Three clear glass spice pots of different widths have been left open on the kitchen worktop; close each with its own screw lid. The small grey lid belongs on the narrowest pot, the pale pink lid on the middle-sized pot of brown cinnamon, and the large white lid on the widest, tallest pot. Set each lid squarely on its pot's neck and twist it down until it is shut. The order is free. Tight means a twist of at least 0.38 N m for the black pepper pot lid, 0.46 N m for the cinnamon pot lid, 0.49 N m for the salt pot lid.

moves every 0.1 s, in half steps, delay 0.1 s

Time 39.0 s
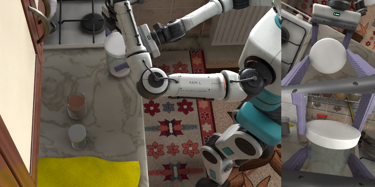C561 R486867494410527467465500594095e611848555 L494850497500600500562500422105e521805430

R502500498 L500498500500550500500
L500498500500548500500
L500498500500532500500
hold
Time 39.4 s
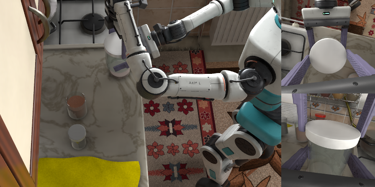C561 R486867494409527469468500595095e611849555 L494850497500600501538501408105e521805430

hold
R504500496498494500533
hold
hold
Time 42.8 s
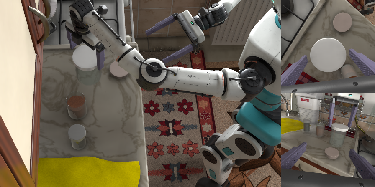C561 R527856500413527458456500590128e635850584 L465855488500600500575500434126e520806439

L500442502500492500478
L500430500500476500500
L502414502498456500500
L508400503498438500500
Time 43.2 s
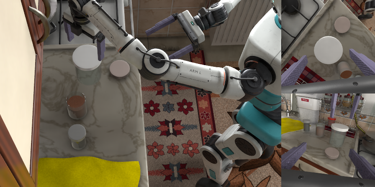C561 R527856499413527458456500590128e635850584 L465838488500600501586500449111e523796447

L527398505498428500500e530436537
L549408507500426500500e526436494
L555444507500432500500e516456452
L553500505500444500500e495490430
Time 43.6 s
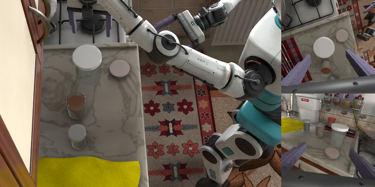C561 R527856500413526458456500590128e635850584 L473819489499600500600501496104e527786450

L551538507500454498500e487514429
L551554507500452498500e492514436
L551574507500440498500e494518440
L549594505502430498500e491530445
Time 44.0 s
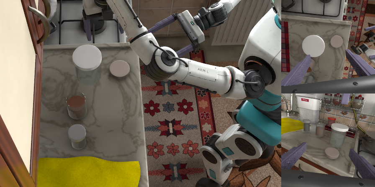C561 R527856500413526458456500590128e635850584 L485830491499600499591502542104e526786432

L541604504502426498500e491538451
L532608503502426498500e492538461
L526610503502426498500e491536473
L520606504502426498500e490540481
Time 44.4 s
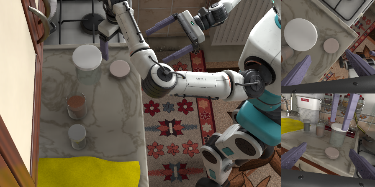C561 R527856500413526458456500590128e635850584 L493853492499600499553501585104e524794424

L512598503502432498500
L506584501502444500500
L504564502500458500500
L502544502500472500500
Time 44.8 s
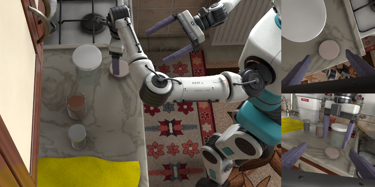C561 R527856500413527458456500590128e635850584 L495872492500600499512501599104e523801422

L502520502
R500500500 L500504500
hold
L500500500500500500500
hold
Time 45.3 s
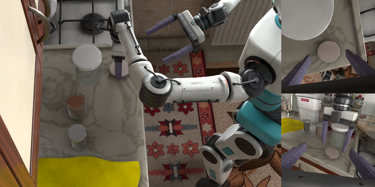C561 R527856500413527458456500590128e635850584 L495875492500600500506500600104e522802422

hold
L500520500
L500542500
L500544500
L500534500
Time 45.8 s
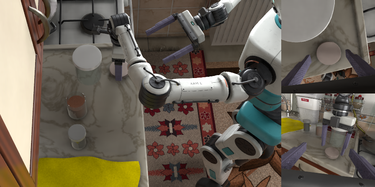C561 R527856500413527458456500590128e635850584 L495882492500600499507501600104e522805423

L498522502
L498514500500500500460
L500508500502500500460
L500506500502500500460
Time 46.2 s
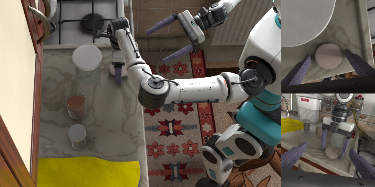C561 R527856500413527458456500590128e635850584 L495885492500600499507501600104e522806423

L500502500500500500460
L500500500500500500460
L500500500500500500490
L500500500500500500490
L500500500500500500490
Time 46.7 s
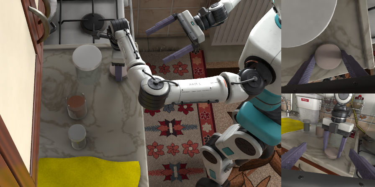C561 R527856500413527458456500590128e635850584 L495886492500600500507500600076e522806423

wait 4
L500476498498492502500e502484502
L498450496496484502500e504474502
L495426494496478502500e506470501
L491410491494472505500e508464501
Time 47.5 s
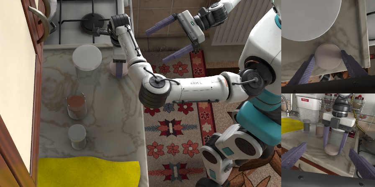C561 R527856500413526458456500590128e635850584 L494876491498600498496502600076e523802423

L486398483495470507500e508464501
L480394476495470507500e510462499
L470396465495468507500e512462499
L464402457495468507500e512466499
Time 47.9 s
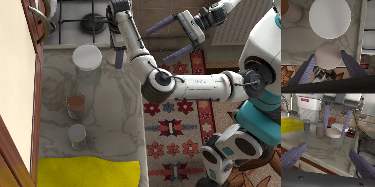C561 R527856500413526458456500590128e635850584 L491855487495600495475504597076e524795422

L454416444495470507500e512472495
L444432435495470509500
L432452424495468509500
L426474419495468511500
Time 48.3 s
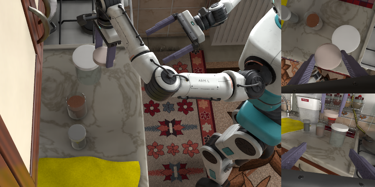C561 R527856500413526458456500590128e635850584 L480838474492599490452505588076e527789421

L428502417495470511500
L432528420497470510500e500514480
L444556437497472510500e500520478
L460574456497476510500
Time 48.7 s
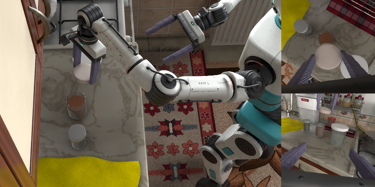C561 R527856500413527458456500590128e635850584 L464840456488598485432503573076e527791418

L475576474497482508500
L487566487499488506500
L491546491
L493530491500500502500
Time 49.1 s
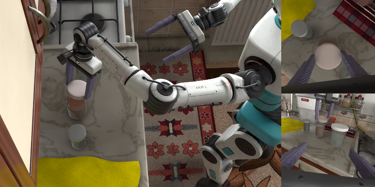C561 R527856500413527458456500590128e635850584 L459856450485597481423501564076e526797414

L495520492
L496514496
hold
L500502500
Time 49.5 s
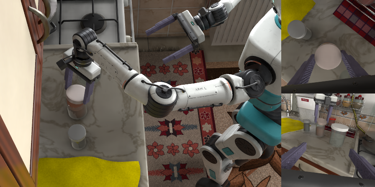C561 R527856500413527458456500590128e635850584 L458860449485597481424500564076e526799413

hold
hold
L498504496
L497510494
L497512492
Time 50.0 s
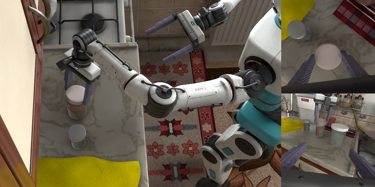C561 R527856500413526458456500590128e635850584 L458861448485597481424500564076e526800413

L497512494
L498510496
L498508496
L498506496
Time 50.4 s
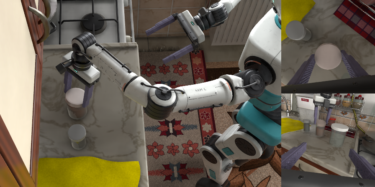C561 R527856500413527458456500590128e635850584 L458863447485597481424500565076e526801412

L498506496502498498500
L498506496511498491500
L498504496520500482500
L498504498524500480500
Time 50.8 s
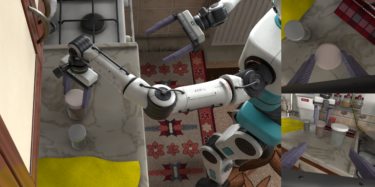C561 R527856500413526458456500590128e635850584 L457864447492599490423500564076e525802413

L500504502521500484500
L500502502511500491500
hold
hold
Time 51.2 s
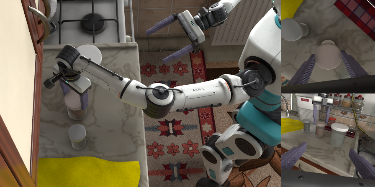C561 R527856500413527458456500590128e635850584 L457865447500600500423500564076e524803414

hold
R498500498 L500506500e504494498
R494502497 L500512498500504500500
R489502495 L500510500500524500500
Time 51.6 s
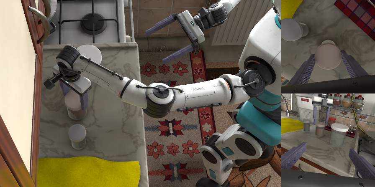C561 R527856499413526458456500590128e634850584 L457866447500600500424500565076e524803414

R487502495 L502510498500548500500
R487504493 L504514498498576498500
R485504491 L502518496498598498500
R483506492 L501518494498608500500e498506496
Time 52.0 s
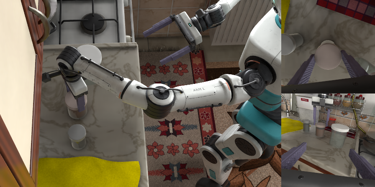C561 R524857498413526457456500590128e633850582 L457866448500600501459499591076e524804414

R483506492 L501518494498610500500e501502494
R485506491 L501518494498608500500e501504494
R483506494 L501516494498608500500e498506496
R483506494 L501516494498610500500e499508494
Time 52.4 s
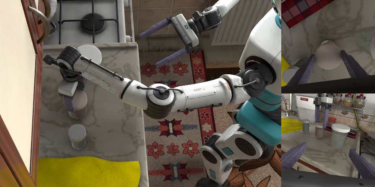C561 R521858496413526458456500590128e630851580 L457866448499600501540500592076e524804414

R483504494 L501516494498610500500e499508494
R483504494 L501516494498610500500e498508496
R485504493 L501516492498610500500e498506496
R489504493 L499516492498608500500e500506496
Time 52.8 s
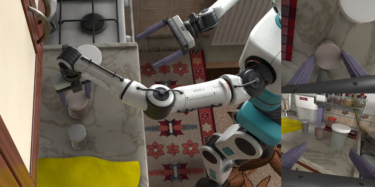C561 R518859495413526458456500590128e628851578 L457866448500600501595500531076e524804414

R491504495 L499516492498606500500e501506494
R494504497 L499516492498602500500e501506494
R496502498 L499516490498590500500e501506494
L499516490498552500500
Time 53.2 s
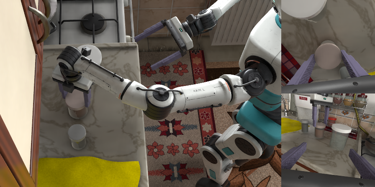C561 R517859494413526458456500590128e627851576 L458866448500600501585500447076e524805414

L497516490498518500500
hold
hold
hold
hold
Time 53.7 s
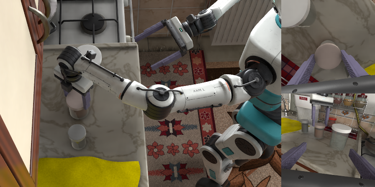C561 R517859494413526458456500590128e626851576 L458866448500600500581500441076e524805414

R494504499
hold
hold
hold
R494502499 L495500492
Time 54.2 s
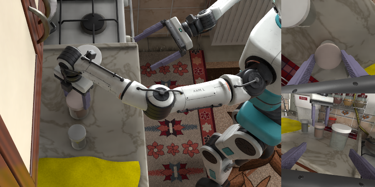C561 R516859494413526458456500590128e626851576 L458866448500600500581500441076e524805414

R492502497 L495484492
R489502495 L500470498
R491502495 L504464502
R489504495 L514462501
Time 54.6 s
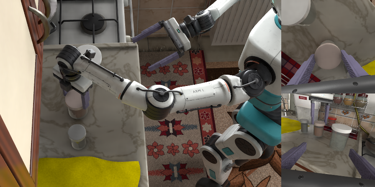C561 R514860493413526458456500590128e625851575 L458862447500600500581500441076e525804413

R483506494 L528460497
R479506488 L553466503
R475508486 L572474513
R470508485 L581486530
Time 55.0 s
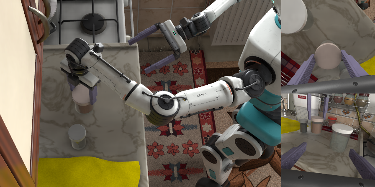C561 R510861491413527458456500590128e623851572 L467855448499600500581501441076e527802408

R466510485500500500482 L583494550e512500477
R466510485 L579498565e505492493
R466510485 L571500574
R466510483 L564500578
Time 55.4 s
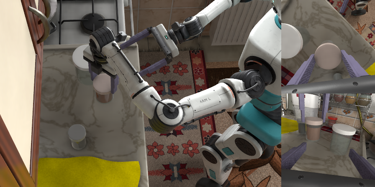C561 R503863488413526457456500590128e618850567 L484853459499600500581501441076e530803401

R468512483 L556498581
R470510485 L548498578
R473508489 L541500572e490480539
R479506492 L534502561
